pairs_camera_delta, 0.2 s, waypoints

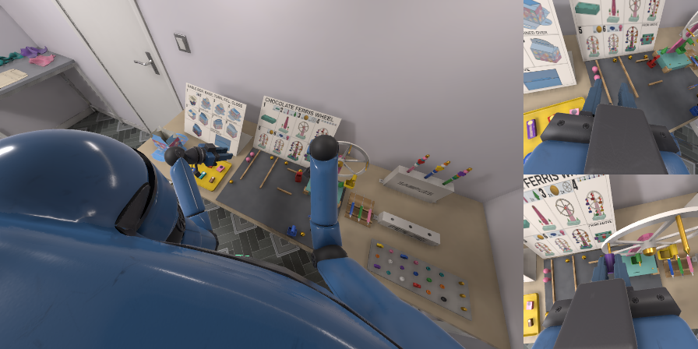R 238 -88 694, 30 -7 95, 89 38 -25, 16. L -156 -95 785, 67 -14 72, 61 66 -44, 33. Base. Camera 823, 0 -55 -84

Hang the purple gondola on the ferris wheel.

R: position x=+7 y=-11 z=+6 rotation rx=+0.3 ry=+0.0 rz=+0.0 grip=-6 | L: position x=+0 y=+0 z=+0 | base forward=+0 left=+0 turn_left=+0.0
